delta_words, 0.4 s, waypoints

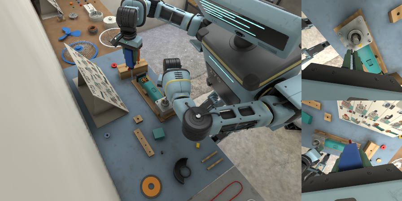R -83 583 687, 0 100 0, -89 0 45, 42. L 110 759 601, 0 100 0, -97 0 23, 8. Base. Camera 861, 2 81 59, 100 -3 0

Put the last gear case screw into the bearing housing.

R up 1 tipaway 0 close 10 L right 2 down 3 away 3 tipaway 0 close 2 B500500500
